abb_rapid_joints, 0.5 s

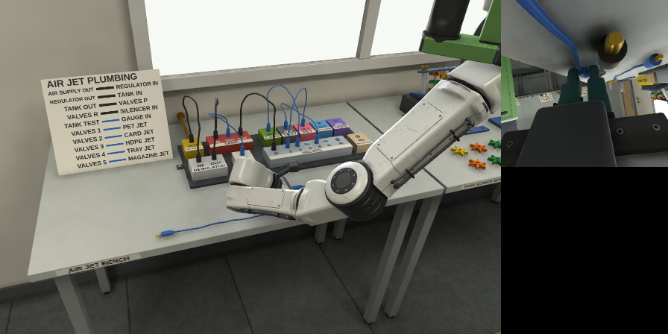R joints -55 45 96 58 -95 -95 -52, 681 -28 19, -55 -57 -62, 72 -70 0, 13. Torso joints 543. Base. Camera 419 825 755, 37 -73 -57, -88 -47 2
MoveAbsJ [-54.9,45.3,95.7,58.3,-95.0,-94.7,-52.1], vmax, fine, tool0;
g_MoveTo 12.6;
Set_torso [543.3];
Set_base [0.0,0.0,0.0];

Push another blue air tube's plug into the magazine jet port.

MoveAbsJ [-60.4,45.0,99.2,75.8,-89.5,-92.5,-64.6], vmax, fine, tool0;
g_MoveTo 0.0;
